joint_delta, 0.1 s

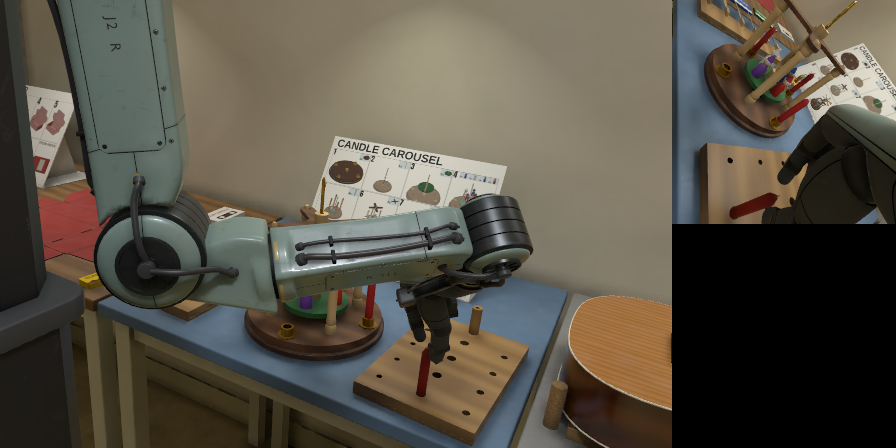R joints 54 -1 101 44 -96 -99, 415 -213 111, 21 -8 -98, 67 74 8, 15, tips 19 32 149, 20 81 151, 8 52 89, -13 48 80. Torso joints 780. Base. Camera -276 -415 527, 83 44 -34, 49 -87 7

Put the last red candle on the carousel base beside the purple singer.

R500499480499517485499t500500500i501499500m500500500r500500500 B500500500
